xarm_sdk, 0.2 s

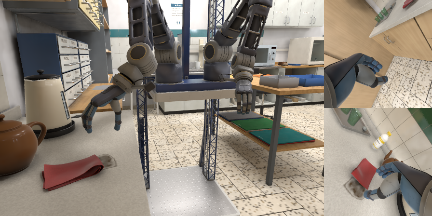R 732 -433 103, 5 -12 -99, 32 -94 13, 60, tips 13 3 104, 17 76 105, 4 75 105, -11 76 102. L 609 42 85, 16 -7 -98, -89 41 -17, 24, tips 12 -21 104, 18 -58 105, 3 -58 105, -11 -58 102. Camera 1283 -373 293, -95 18 -25, 19 98 -2
right.set_servo_cartesian([731.6, -432.8, 102.6, 172.8, -0.3, 18.8])
right.set_gripper_position(631)
right.move_thumb(12.5, 3.1, 104.3)
right.move_index(17.4, 75.6, 105.3)
right.move_middle(3.5, 75.4, 105.4)
right.move_ring(-10.7, 76.0, 102.3)
left.set_servo_cartesian([609.0, 41.7, 84.6, -170.0, 0.1, -114.8])
left.set_gripper_position(250)
left.move_thumb(12.4, -21.3, 104.4)
left.move_index(17.6, -57.5, 105.0)
left.move_middle(3.0, -57.7, 105.3)
left.move_ring(-10.5, -58.4, 102.4)

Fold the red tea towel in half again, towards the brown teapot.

right.set_servo_cartesian([720.7, -383.8, 112.6, 170.1, 0.1, 18.8])
right.move_thumb(12.6, 3.1, 104.3)
right.move_index(17.2, 75.4, 105.4)
right.move_middle(3.6, 74.7, 105.8)
right.move_ring(-10.7, 76.4, 102.3)
left.set_servo_cartesian([609.0, 41.9, 84.7, -170.0, 0.1, -114.8])
left.set_gripper_position(258)
left.move_thumb(12.3, -20.6, 104.6)
left.move_index(17.6, -58.3, 104.8)
